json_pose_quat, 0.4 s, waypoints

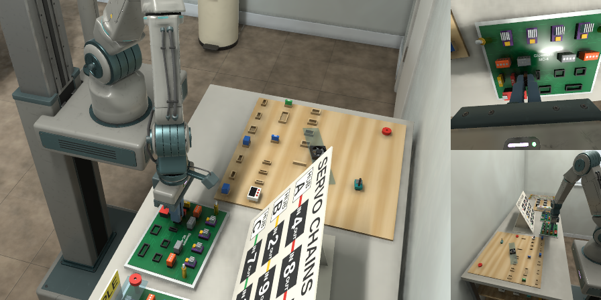R 319 -283 894, 0 0 -100, -7 -100 0, 6. Base. Camera 652 -1046 1835, -21 71 -67, 96 28 0
{"arm": {"position": [0.319, -0.283, 0.894], "rotation": [0.002, 0.999, -0.034, 0.001], "gripper": 0.006}, "base": [0.000, 0.000, 0.000]}

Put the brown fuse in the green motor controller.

{"arm": {"position": [0.321, -0.283, 0.891], "rotation": [0.000, 0.999, -0.034, 0.001], "gripper": 0.000}}
